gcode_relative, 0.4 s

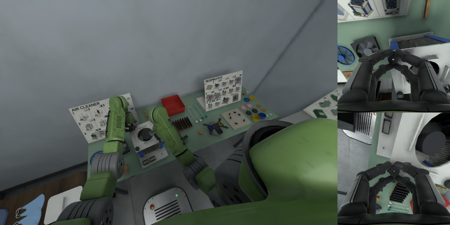R 448 -100 173, 0 0 -100, 92 38 0, 4, tips 19 -12 145, 18 8 144, -18 10 144, -18 -8 143. L 592 75 174, 0 -1 -100, -8 -100 1, 3, tips 18 10 144, 18 -9 145, -18 -7 144, -18 7 144. Base. Head -21 52. Camera 105 -26 885, 58 -22 -79, -35 -94 0

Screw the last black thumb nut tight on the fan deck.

T1 G91 G1 X-0.4 Y-0.5 Z0.4 A0.1 B0.0 C50.6 S35.1
T1 M100 (thumb) -1.0 -1.7 0.5
T1 M100 (index) 0.0 2.4 0.7
T1 M100 (middle) 0.0 1.5 0.2
T1 M100 (ring) 0.0 -2.1 0.6
T2 G91 G1 X-0.1 Y-0.5 Z0.3 A0.3 B-0.1 C47.5 S34.0
T2 M100 (thumb) 0.6 3.1 1.1
T2 M100 (index) 0.0 -3.0 0.9
T2 M100 (middle) 0.0 -3.1 0.6
T2 M100 (ring) 0.0 1.8 0.7
